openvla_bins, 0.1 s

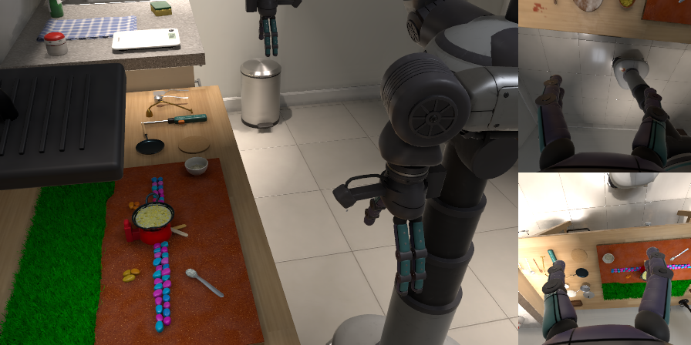R 15 -270 975, 0 82 58, 20 57 -80, 83, tips 0 -50 96, 8 49 97, -8 49 97. L 135 79 485, 0 82 58, -20 -57 80, 83, tips 0 50 96, 8 -49 97, -8 -49 97. Camera 646, 0 -82 -58

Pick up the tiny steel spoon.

128 130 129 128 128 128 255 128 128 128 128 128 128 128 128 128 128 130 129 128 128 128 255 128 128 128 128 128 128 128 128 128
